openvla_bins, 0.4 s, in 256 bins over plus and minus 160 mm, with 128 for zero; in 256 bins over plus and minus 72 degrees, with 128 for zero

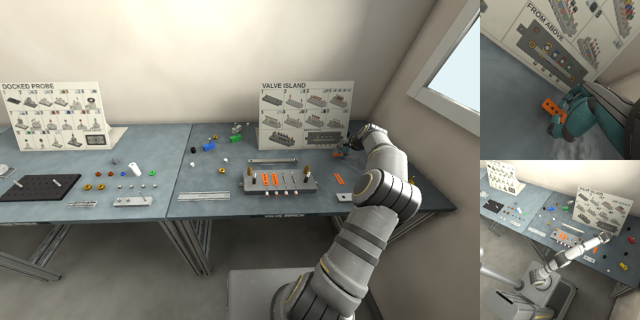R 450 -20 788, 0 72 69, 23 -67 70, 8, tips 14 24 91, 15 52 92, 5 37 54. Base. Camera 551, 0 -72 -70

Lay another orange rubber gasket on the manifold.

73 125 82 128 133 133 0 128 128 128 128 128 128 128 128 128 128 128 128
